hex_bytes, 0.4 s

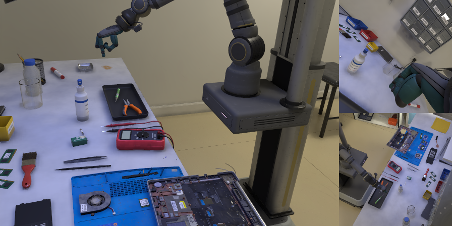R -225 364 1200, -17 98 -7, -96 -18 -20, 0, tips 18 37 68, 15 40 105, 5 37 63. Camera 552, 2 44 90, 100 -4 0

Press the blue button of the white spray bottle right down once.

BB3A428A56D67CE77DFFF800800800800800800800800800
